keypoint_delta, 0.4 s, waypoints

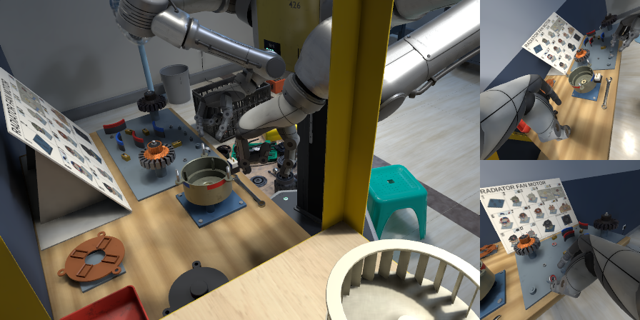R -121 506 877, -24 72 -66, -95 -3 31, 18, tips 15 27 135, 17 74 135, 6 48 80, -11 44 71. L 11 387 539, 0 100 0, 98 0 -19, 31, tips 13 -18 134, 16 -83 135, 7 -47 80, -11 -44 71. Base. Camera 553, -5 56 82, 100 8 0

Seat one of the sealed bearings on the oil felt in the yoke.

R505504504493494493487495502t500500500i499500500m500500500r500500500 L500499500505501499496501501t500500500i500500500m500500499r500501499
